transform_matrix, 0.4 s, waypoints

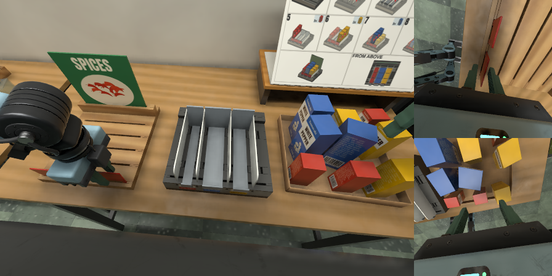R 411 -341 1033, 0 0 -100, -1 -100 0, 70. L 348 261 880, 0 0 -100, 100 -1 0, 24. Base. Camera 196 6 1273, 58 5 -81, 8 -100 0
right matrix: 1.000 -0.005 0.001 0.411 -0.005 -1.000 0.000 -0.341 0.001 0.000 -1.000 1.033; gripper: 0.070
left matrix: 0.006 1.000 -0.001 0.348 1.000 -0.006 0.000 0.261 0.000 -0.001 -1.000 0.880; gripper: 0.024
base: 0.000 0.000 0.000

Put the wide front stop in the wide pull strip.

right matrix: 1.000 -0.005 0.000 0.411 -0.005 -1.000 0.000 -0.341 0.000 0.000 -1.000 1.033
left gripper: 0.000
